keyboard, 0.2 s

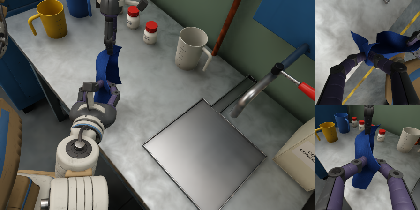R -76 481 354, 5 35 94, 100 0 -5, 0, tips 0 -7 146, 0 7 148. L -71 475 472, -2 93 -37, -5 -37 -93, 0, tips 0 8 146, 0 -9 147. Camera 1490, 10 84 53, 99 -12 0

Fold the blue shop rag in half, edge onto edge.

-
